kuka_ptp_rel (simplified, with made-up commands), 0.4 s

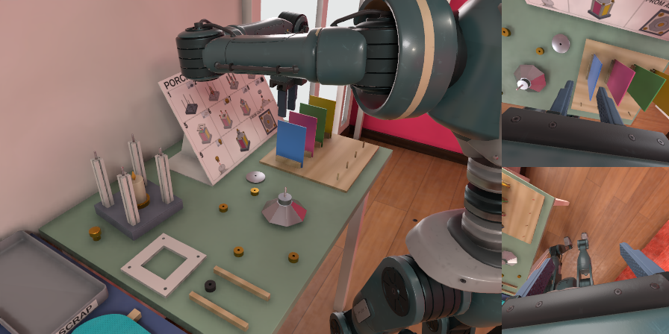R joints 92 52 -62 120 -73 115 -109, 357 -215 383, 0 0 -100, 0 -100 0, 110. L joints 76 57 -83 106 -98 88 98, 444 264 180, 0 0 -100, 75 -66 0, 40. Torso joints 455. Base. Camera -458 493 614, 82 -12 -55, -15 -99 0

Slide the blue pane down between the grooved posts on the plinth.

L: PTP_REL {A1 -0.72, A2 -3.54, A3 -2.85, A4 -3.13, A5 -1.65, A6 -3.04, A7 0.86}
